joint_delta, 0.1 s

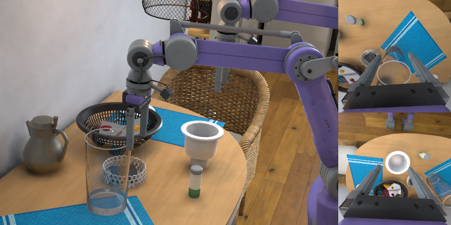R joints -22 -5 75 -4 81 23, 349 -33 1045, 0 0 -100, 0 100 0, 80. L joints 20 18 78 4 80 -21, 473 355 991, 0 0 -100, 0 100 0, 80. Torso joints 218. Camera -39 1622 1680, 29 -87 -41, -94 -35 7

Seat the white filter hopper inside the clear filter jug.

R501499500500500499500 L499499500500500501500
